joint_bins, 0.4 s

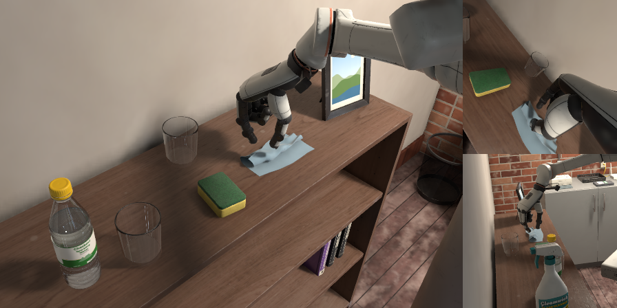R joints -26 3 103 9 59 -68, 507 308 1014, -2 -10 -100, 41 91 -10, 15, tips 22 40 177, 23 92 178, 8 62 106, -14 57 94, -31 55 85. Torso joints 423. Camera -340 378 1631, 79 0 -62, 3 -100 3

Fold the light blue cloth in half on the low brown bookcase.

113 128 137 125 124 132 28 128 128 128 128 128 128 127 128 128 128 128 128 128 128 128 128
